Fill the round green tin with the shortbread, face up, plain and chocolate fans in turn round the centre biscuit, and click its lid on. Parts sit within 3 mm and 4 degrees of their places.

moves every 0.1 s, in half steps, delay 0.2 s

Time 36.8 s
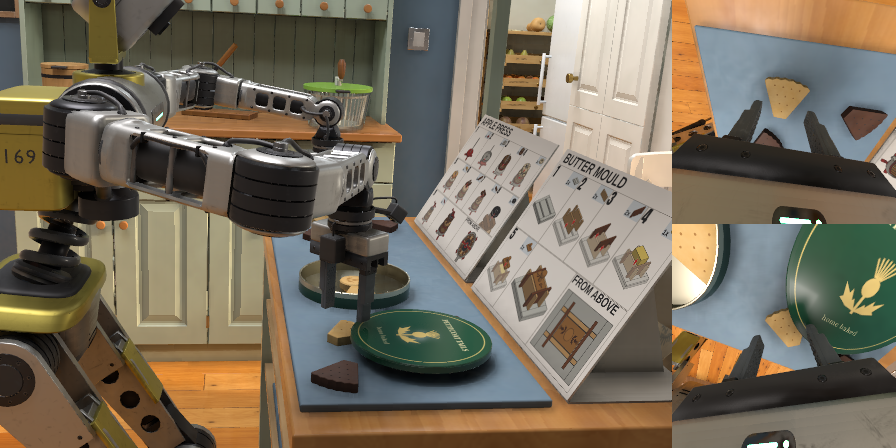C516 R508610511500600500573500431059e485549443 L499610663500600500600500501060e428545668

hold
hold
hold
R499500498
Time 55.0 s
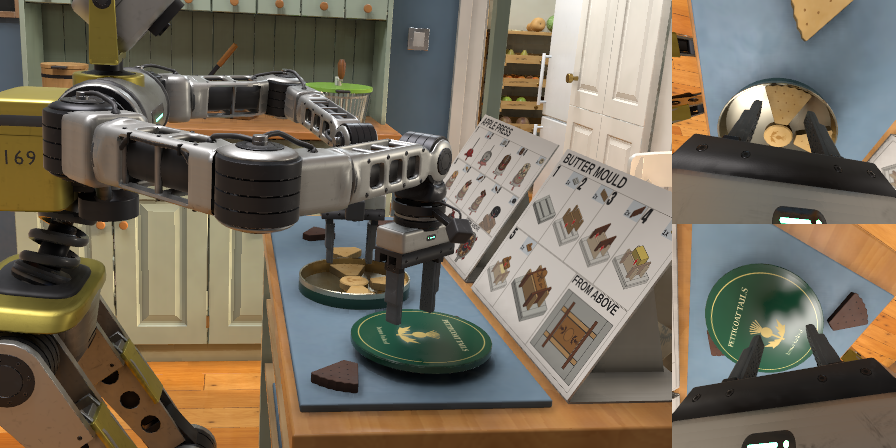C516 R529602491500600500428500431060e481547437 L511609577500600500600500507060e473543640

L472490607500542500500
L470494613500544500500e416494569
L470498613500546500500e412496562
L470502613501548502500e412502552
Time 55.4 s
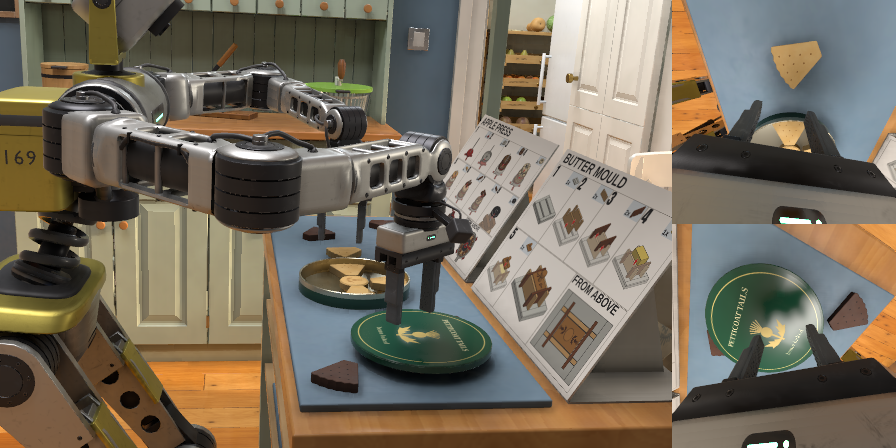C516 R529602491500600500428500431060e481547437 L505606598500600500598500480060e458542655

L470504613501548502500e413508545
L472508607501544502500e420508534
L476512593500538500500e432506524
L482514573500530500500
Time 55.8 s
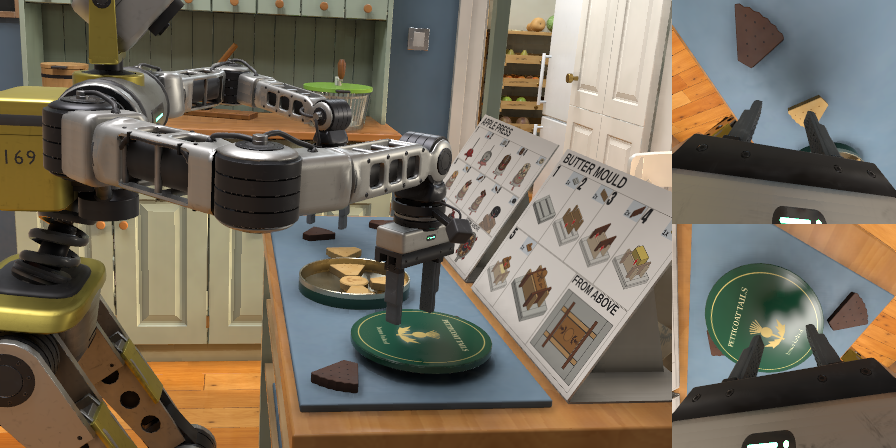C516 R529602491500600500428500431060e481546437 L499606622500600500585500448060e439543665

L487514551503520501500
L491512531503512501500
L493508516500508500500
L498504508
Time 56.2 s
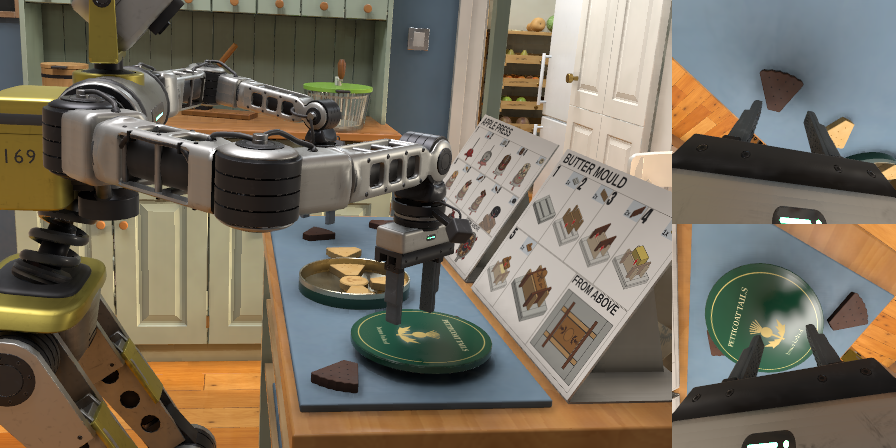C516 R529602491501600500428500431060e481547437 L495609636500600500574500432060e431544667

hold
hold
hold
hold
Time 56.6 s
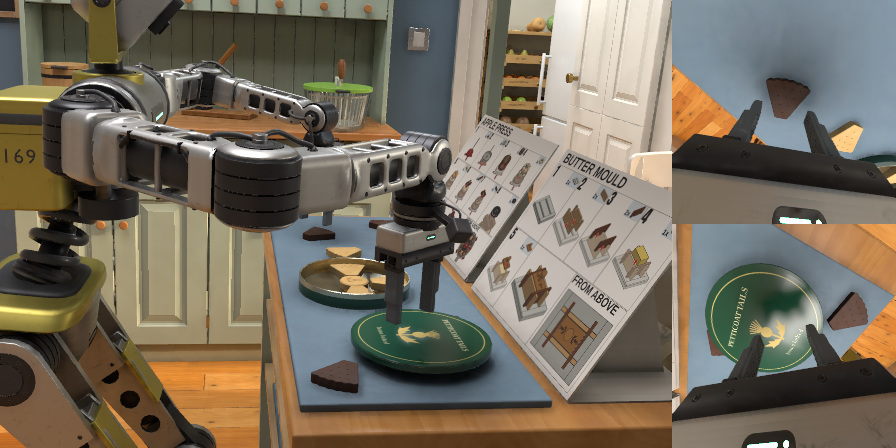C516 R529602491501600500428500431060e481546437 L495610637500600500572500430060e430544667

hold
L499512498
L499524498
L498528501
L498522501
L500516500
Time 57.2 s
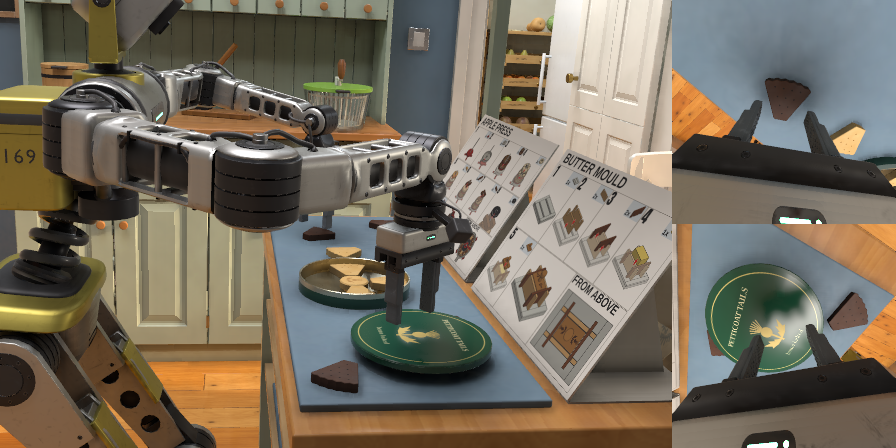C516 R529602491501600500428500431060e481546437 L494612637500600500572500430060e430545667

L500510500
hold
hold
hold
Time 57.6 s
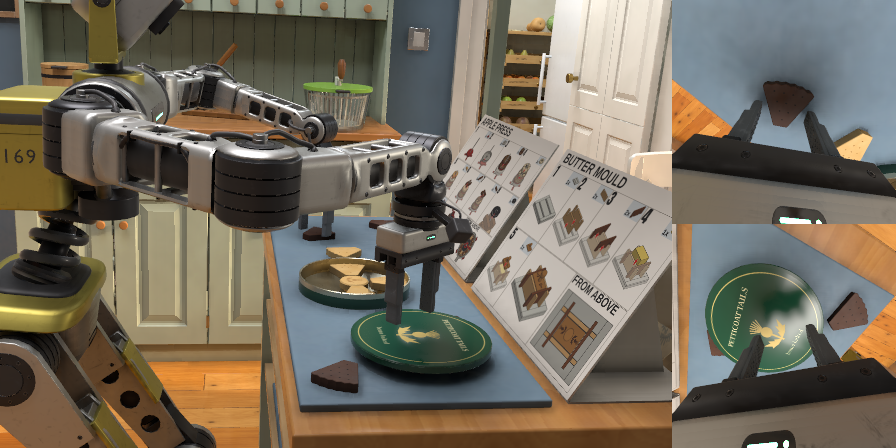C516 R529602491501600500428500431060e481546437 L494616637500600500572500430060e431546667

L500500500500500500485
hold
hold
hold
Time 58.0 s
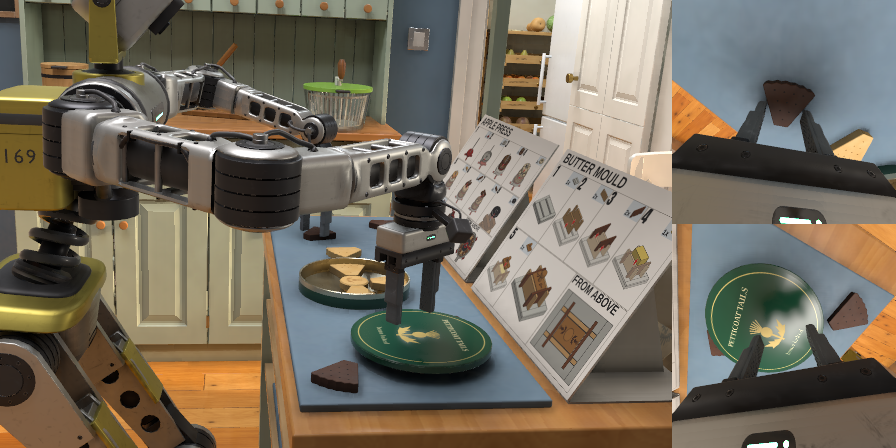C516 R529602491501600500428500431060e481546437 L494616637500600500572500430045e431546667

L500494500
L500480500
L503466493
L508458479
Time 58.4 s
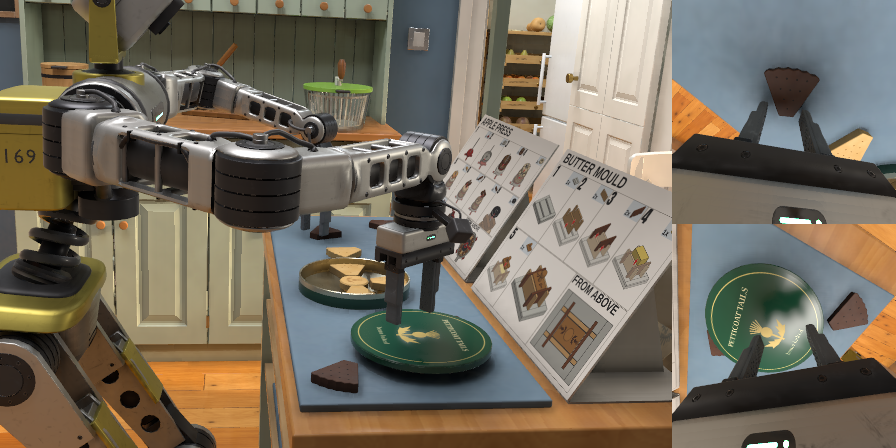C516 R529602491500600500428500431060e481546437 L494614637500600500572500430045e430545667

L517458456500498500500
L526466436500496500500
L535476419500496500500e568486476
L539486407501496502500e581484468
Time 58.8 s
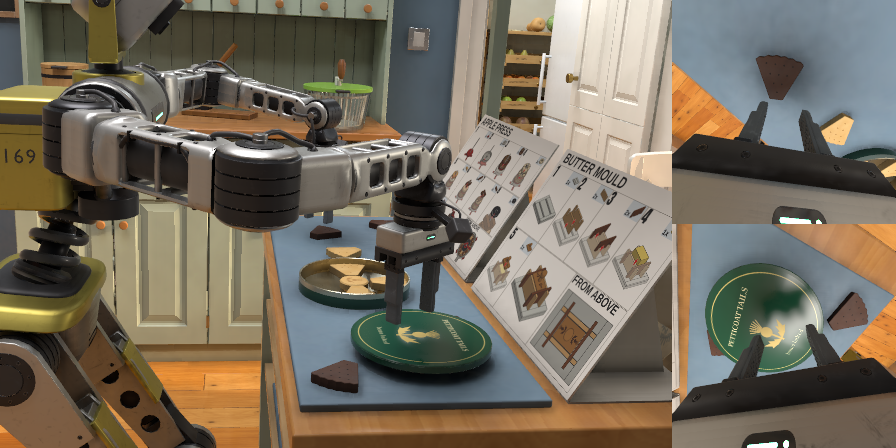C516 R529602491501600500428500431060e481546437 L498606629500600500573500432045e436544666

L540494402500496500500e588488457
L538498398500496500500
L539500400500496500500
L542498398500496500500
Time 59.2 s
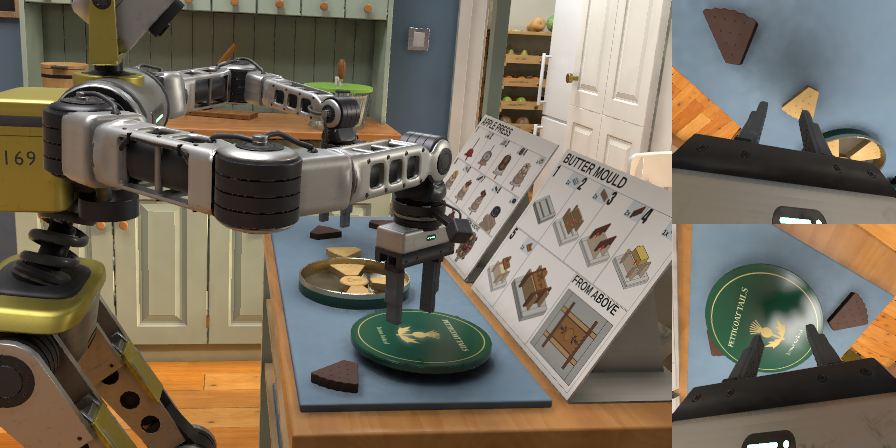C516 R529602491500600500428500431060e481547437 L506604608500600501575501434045e454541657

L542502401499494498500
L539502400
L536506407499496498500
L533510418
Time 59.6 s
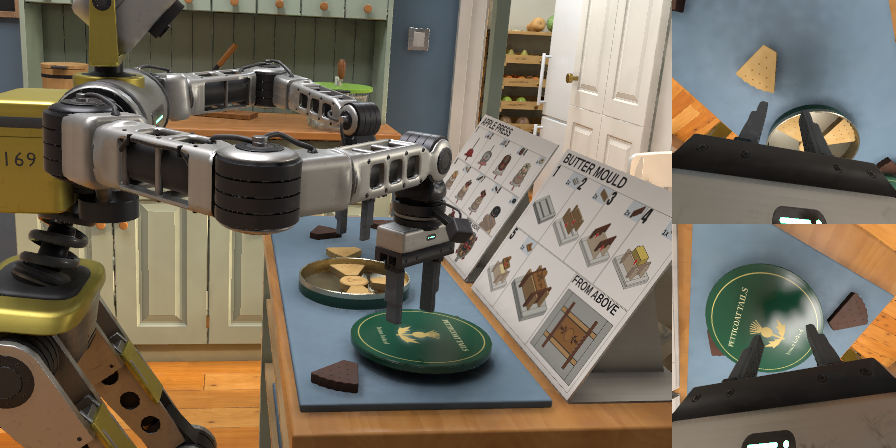C516 R529602491501600500428500431060e481547437 L515604587500600501577501436045e470541643

L527514438500496500500
L518512458
L510510475
L505506485
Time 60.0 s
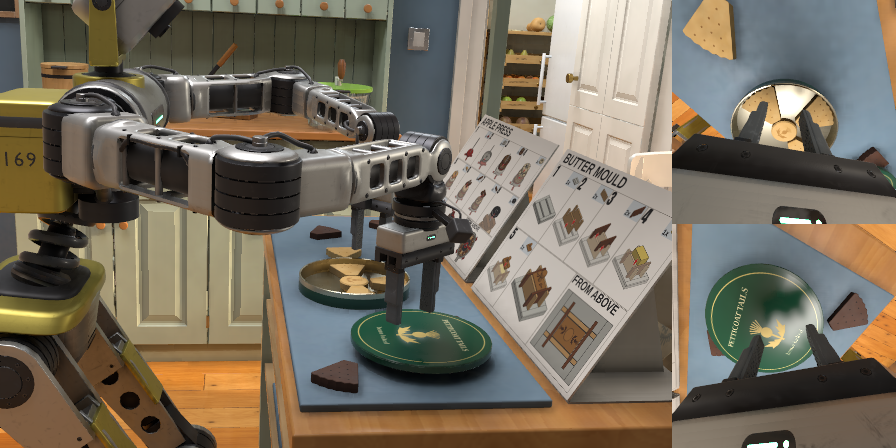C516 R529602491501600500428500431060e481547437 L520606574499600501579501438045e478542633

L503504493
hold
hold
hold
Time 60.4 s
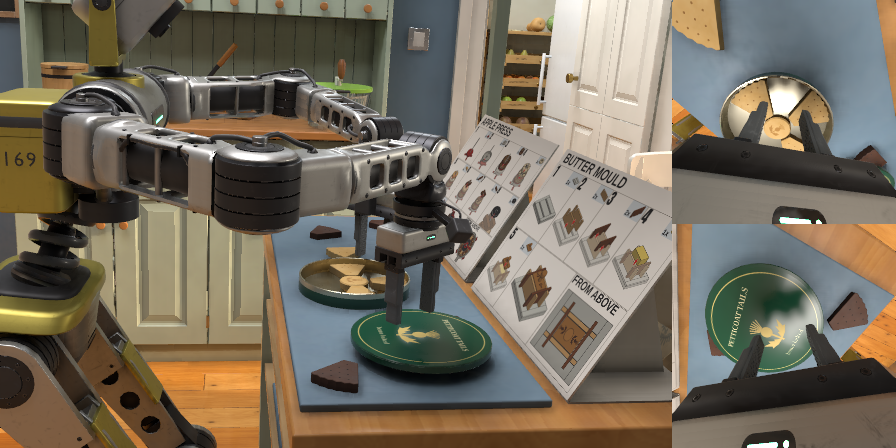C516 R529602491501600500428500431060e481547437 L521607571500600501579501438045e480543629

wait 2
L495496515500500500515
L488492534
L481490557e470490550
L476492574e458486561
L470496592
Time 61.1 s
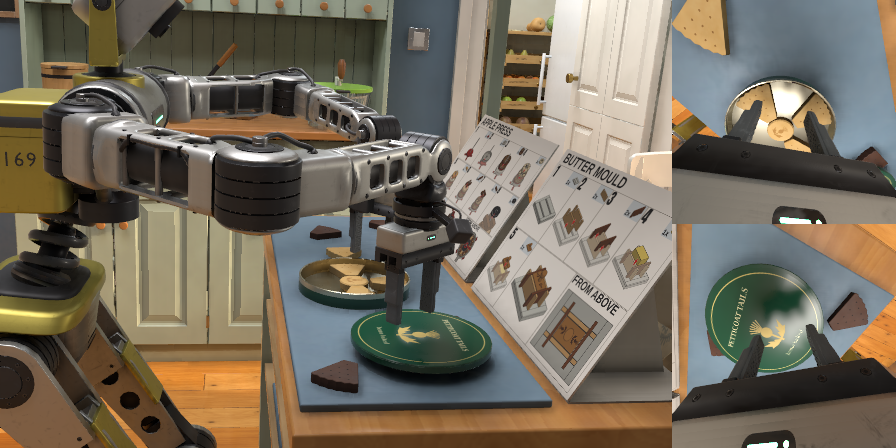C516 R529602491500600500428500431060e481547437 L520606576500600501579500438060e477542635

L465498602
L464498605
L465500607
R500500500 L465502607
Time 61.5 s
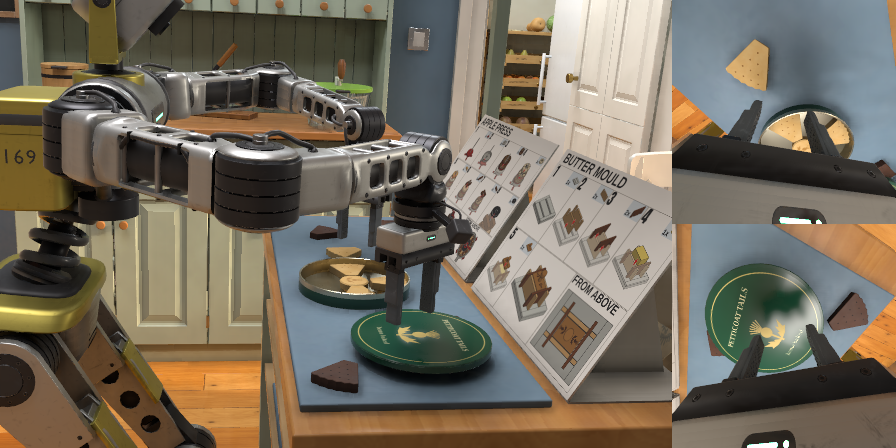C516 R529602491500600500428500431060e481547437 L513605596500600500579500438060e463541651

L465502607
L464502605
L465504599
L471510589500500500500
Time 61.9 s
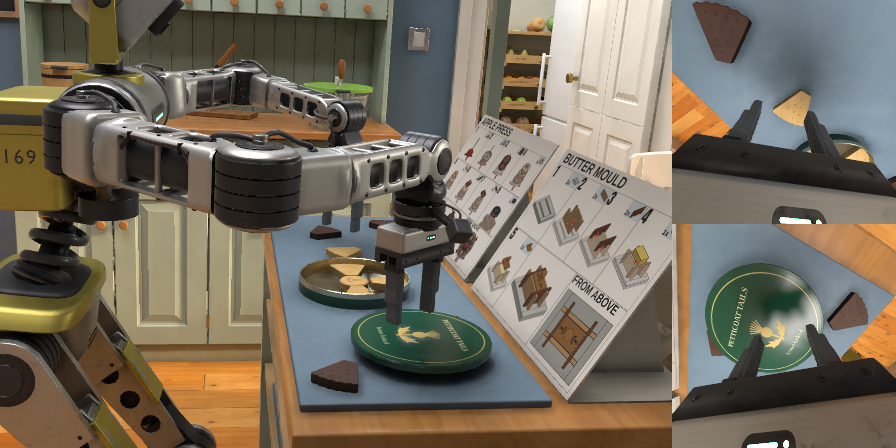C516 R529602491501600500428500431060e481547437 L505606618500600500579500438060e446543662

L477514576
L483514556
L487512536
L492510521
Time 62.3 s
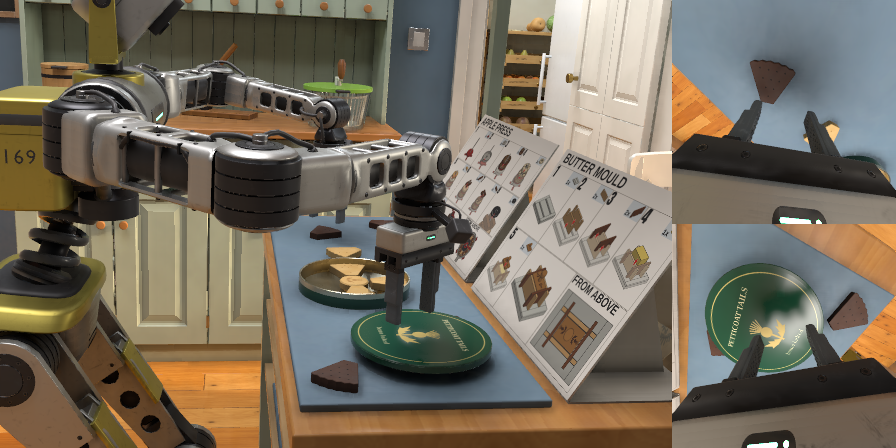C516 R529602491500600500428500431060e481547437 L499608636500600500579500438060e434544666

L496506512
hold
hold
hold
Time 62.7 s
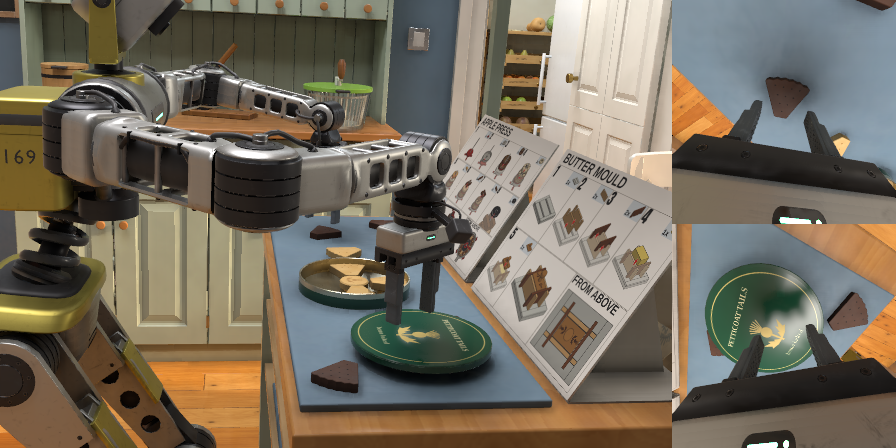C516 R529602491500600500428500431060e481547437 L498609640500600500579500438060e432545667

hold
L500500500
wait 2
L500514500
L500526500
L500530500
L500524500
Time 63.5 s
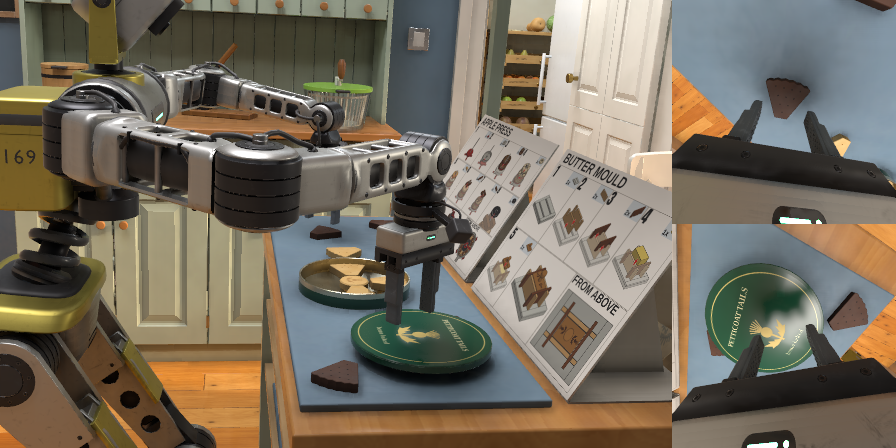C516 R529602491501600500428500431060e481547437 L498610640500600500579500438060e432545667

L500518500
L500510500
hold
hold
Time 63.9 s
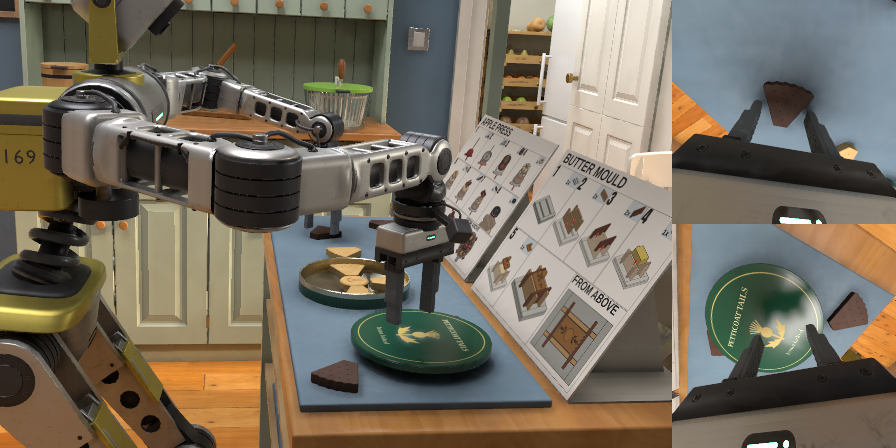C516 R529602491501600500428500431060e481547437 L498616640500600500579500438060e433546667

hold
L500500500500502500486
hold
hold
hold
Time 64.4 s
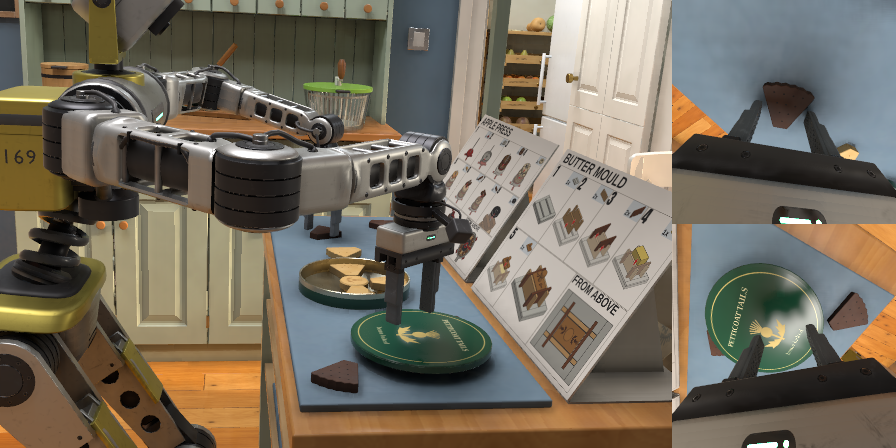C516 R529602491501600500428500431060e481547437 L498616640500600500578500438058e433546667

hold
L500500500500498500496
L500494500
L500480500e497490502
L502466492e503488501
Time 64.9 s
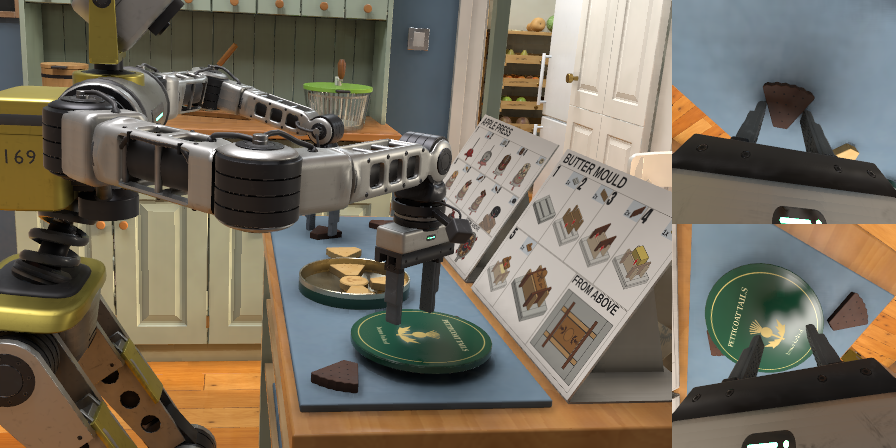C516 R529602491501600500428500431060e481547437 L498616640500600501579500438049e433546667

L508456479e510488496
L515458455e525490491
L520464433e545488486
L527476415e563490477
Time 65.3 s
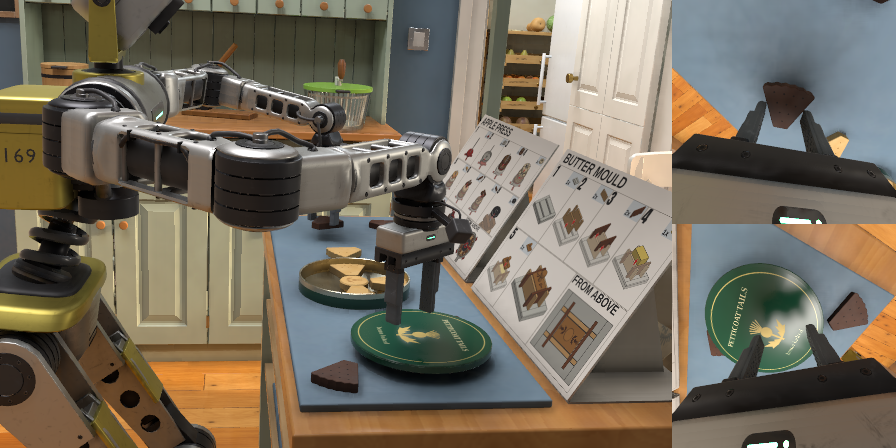C516 R529602491500600500428500431060e481547437 L500608635500600500579500438049e435544666

L534486403e572492472
L535494398e579492460
L534498396e578490456
L534498396
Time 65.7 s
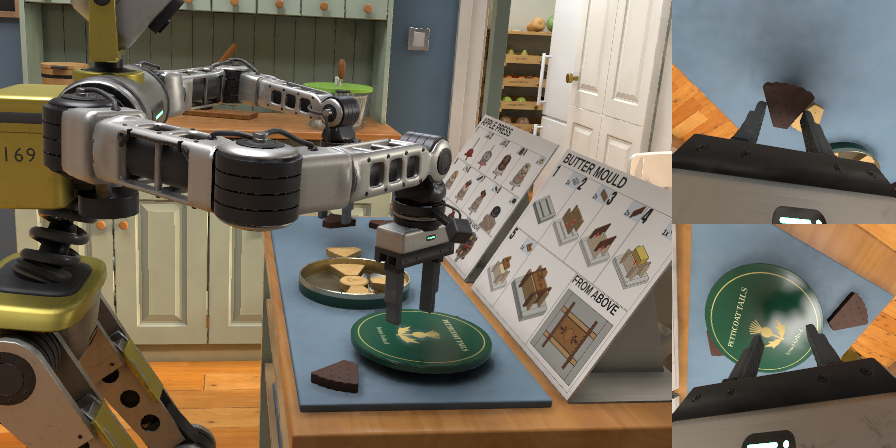C516 R529602491501600500428500431060e481546437 L505604618500600501579500438049e445542662

L536496395
L534504396
L536504395
L533506402
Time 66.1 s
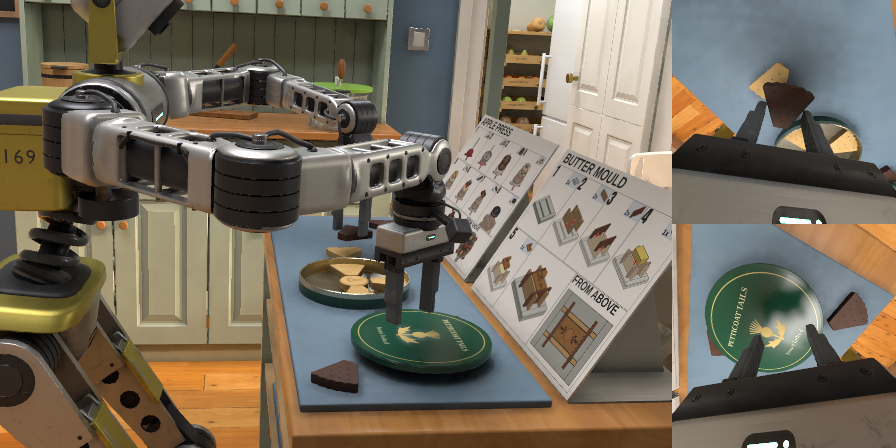C516 R529602491501600500428500431060e481547437 L513604594500600501579501438049e467541647

L529510414
L522512434
L515512455
L509510473
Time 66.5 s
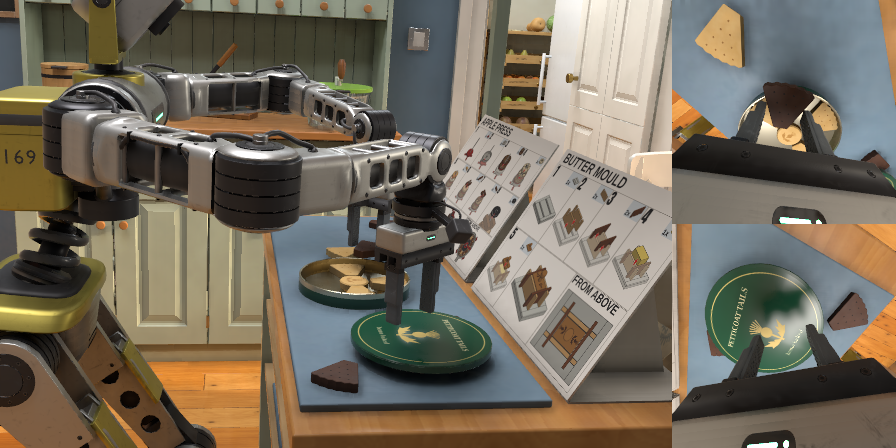C516 R529602491501600500428500431060e481547437 L520606575500600501579501438049e478542633

L505506485
L503504493
hold
hold
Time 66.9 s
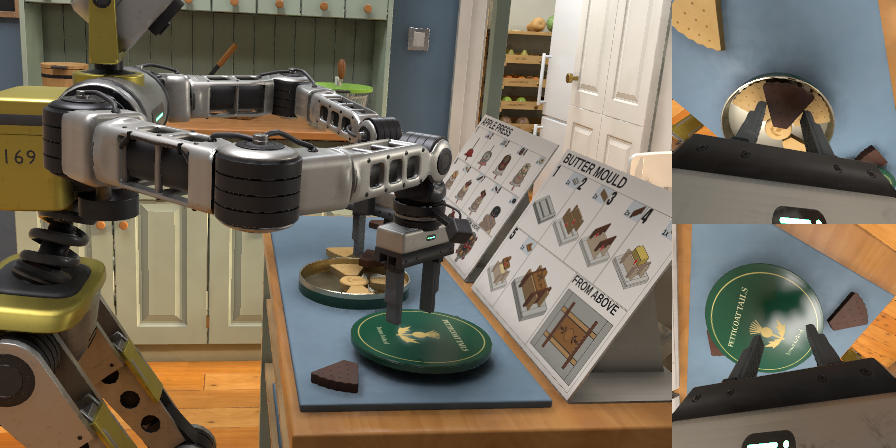C516 R529602491501600500428500431060e481547437 L521608571500600500579500438049e480543630

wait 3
L502508499
L503518501
L500526500e502508499
L500524500e502504499
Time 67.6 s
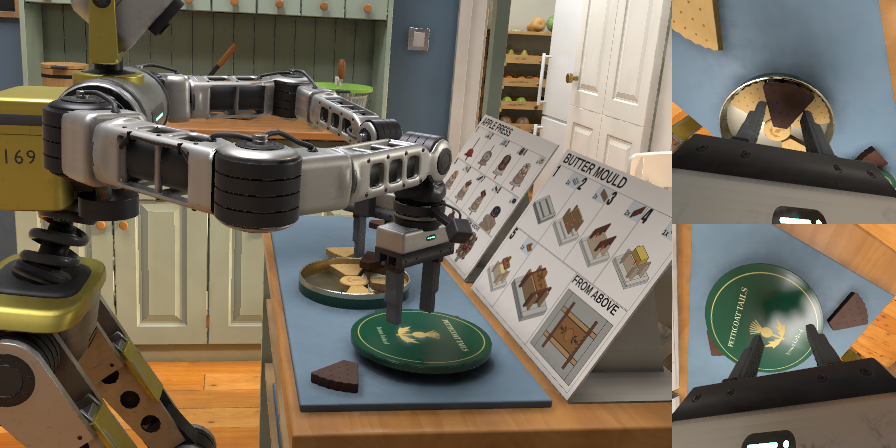C516 R529602491501600500428500431060e481547437 L521610571500600501579500438049e480544630

L500518500
L500510500
L499506498
hold
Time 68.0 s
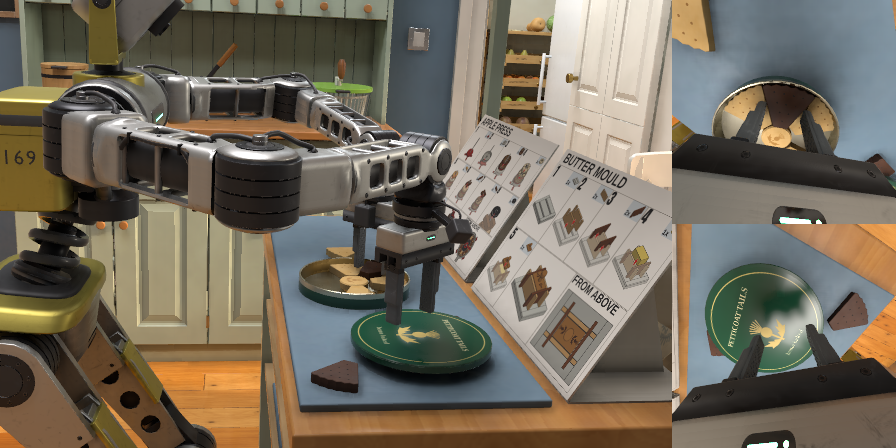C516 R529602491500600500428500431060e481547437 L521613571500600501579500438049e480545629

L500500500
hold
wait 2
L500500500498500501514
L500500500498500501511
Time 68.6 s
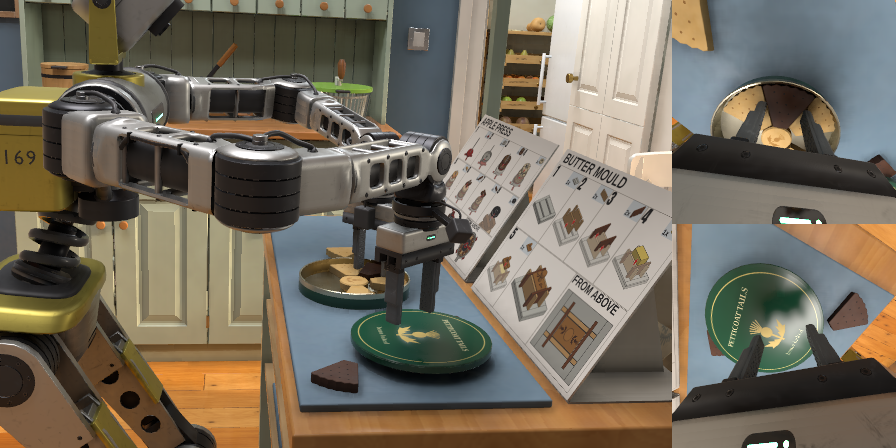C516 R529602491501600500428500431060e481547437 L521614571500600500579500438049e480546629

L500500500500500500500
L500500500
L500492500
L500478500
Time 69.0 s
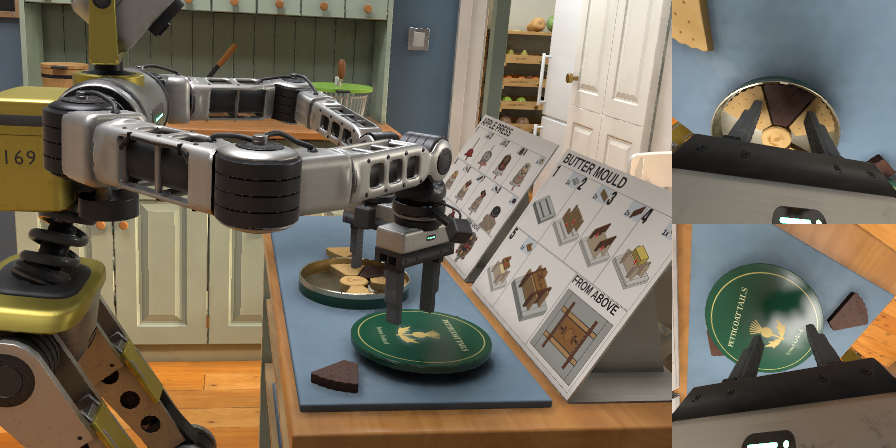C516 R529602491501600500428500431060e481547437 L521614571500600500579500438060e480546629

L498470508500502500500
L495470522500506500500
L488476545500510500500
L481482568500514500500
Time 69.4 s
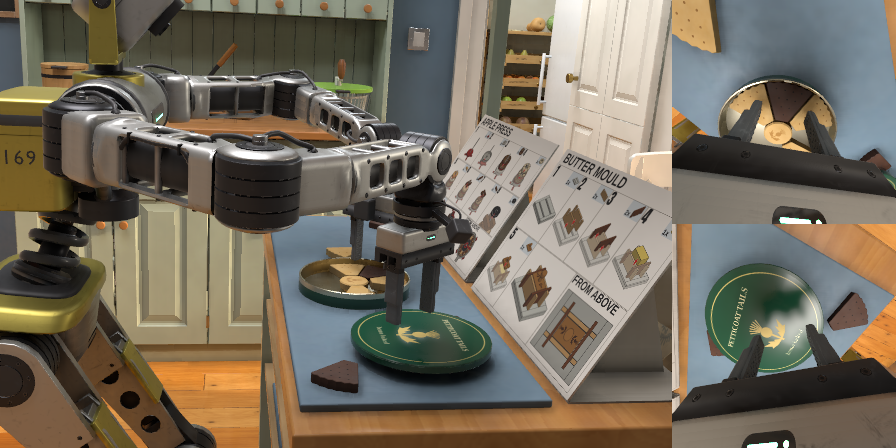C516 R529602491500600500428500431060e481547437 L521609573500600500577500437060e479543631

L477490588500520500500
L474496599500524500500
L474504599500524500500
L477510588501520502500
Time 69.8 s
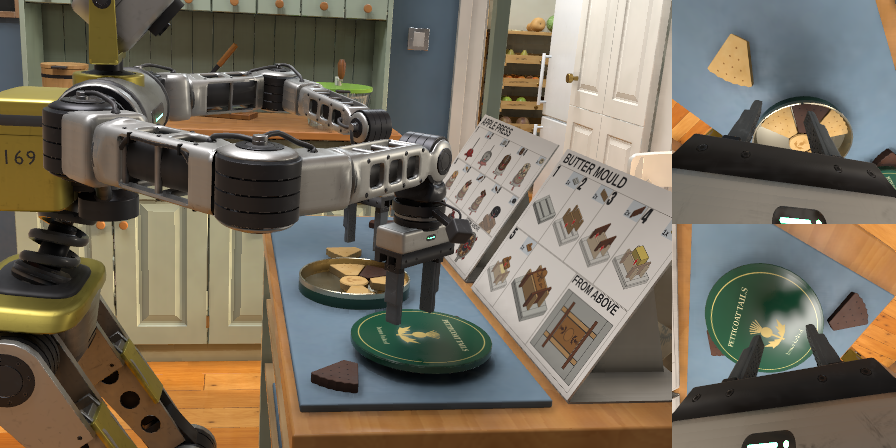C516 R529602491500600500428500431060e481547437 L516606591501600500568500427060e469542645

L481514568501516502500
L488514548501510502500
L492512529500506500500
L498508515
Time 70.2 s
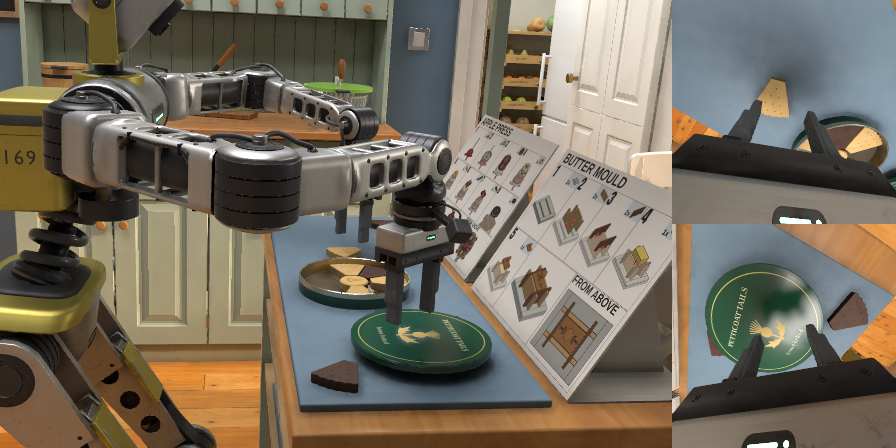C516 R529602491500600500428500431060e481547437 L512608605500600500559500419060e461543653

L500504507500502500500
L499502503
hold
hold
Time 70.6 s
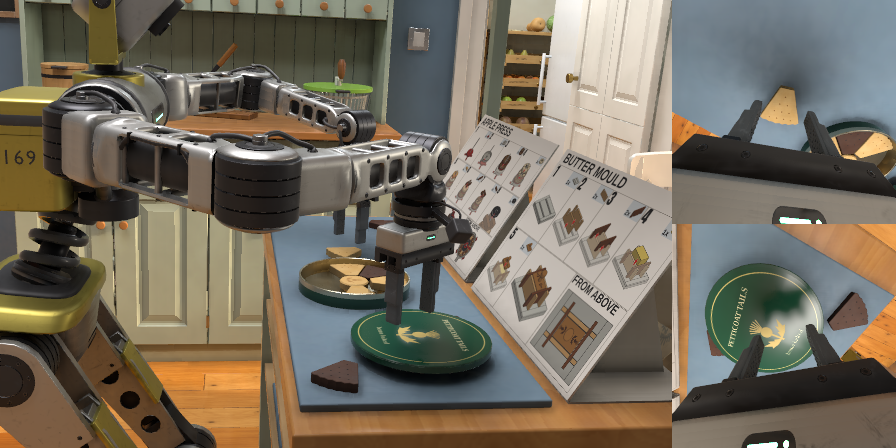C516 R529602491501600500428500431060e481547437 L512610608500600500557500418060e458544655

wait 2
L500514500e502500499
L503528501e503504498
L501534502e505508497
L500528500
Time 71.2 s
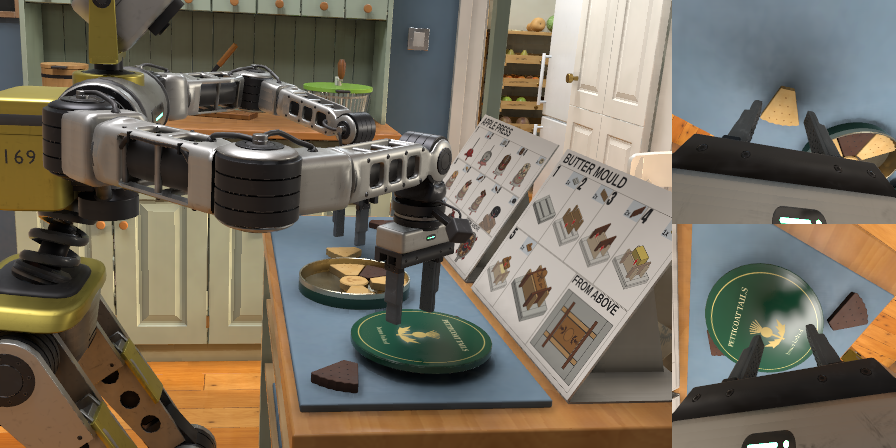C516 R529602491501600500428500431060e481547437 L512611608500600500557500418060e458544655

L500518500
L500512500
hold
hold
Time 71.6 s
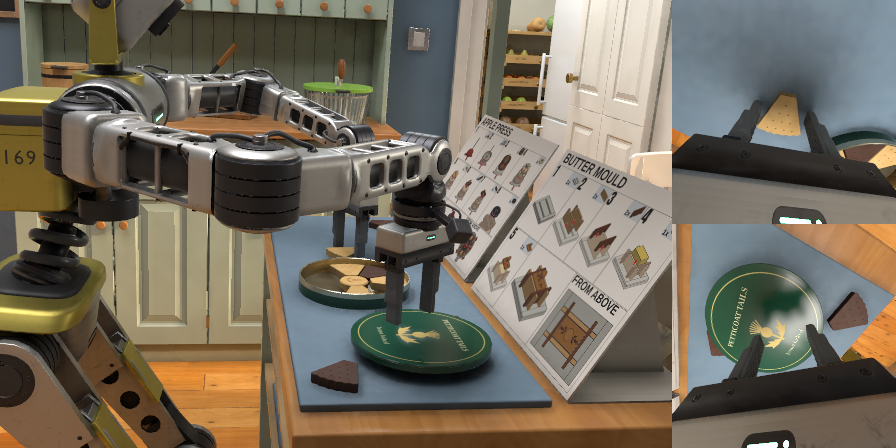C516 R529602491501600500428500431060e481547437 L512617608500600500557500418060e459546654

hold
L500500500500500500486
hold
hold
hold
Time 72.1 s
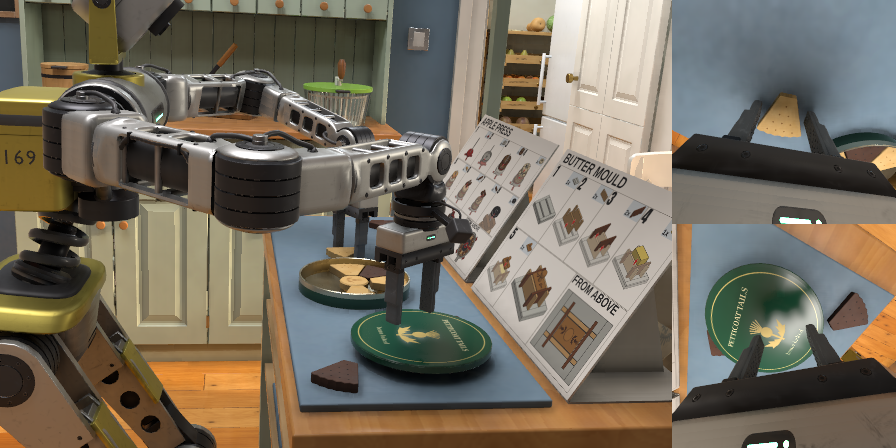C516 R529602491501600500428500431060e481547437 L512617608500600500557500418049e459546654

L500492500
L500480500500500500497
L499466491500502500497
L495456477500506500497
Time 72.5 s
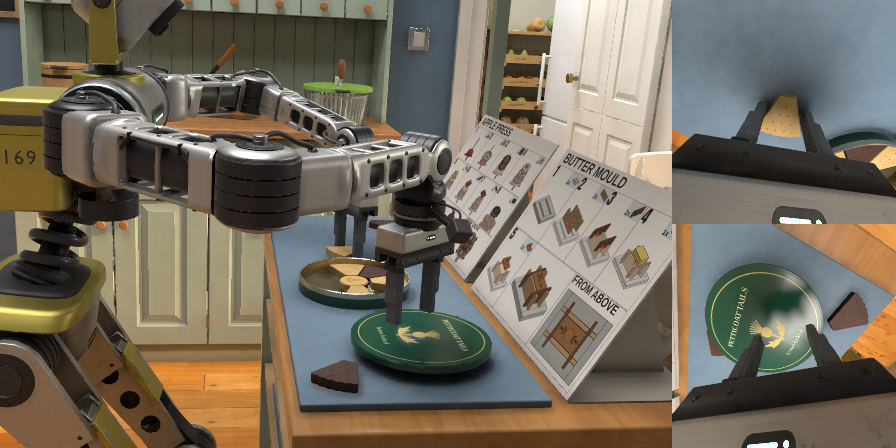C516 R529602491500600500428500431060e481547437 L512616608500600500557500418049e459546654

L490456454500512500497
L483466431500520500500
L477478411500526500500
L474486398500530500500
